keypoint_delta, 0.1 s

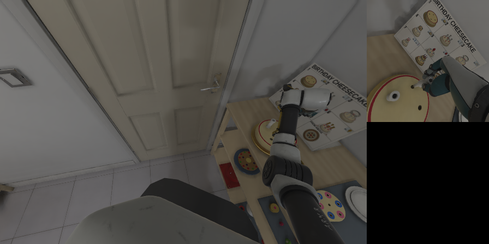R 554 531 425, 4 100 1, 83 -4 55, 11, tips 14 32 124, 23 55 125, 6 60 125, -10 43 56, -22 42 51. Base. Camera 695, 0 80 59, 100 0 0

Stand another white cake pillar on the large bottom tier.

R500503502508499503490501491t500509498i500499499m499493497r500499501l500500500 B500500500
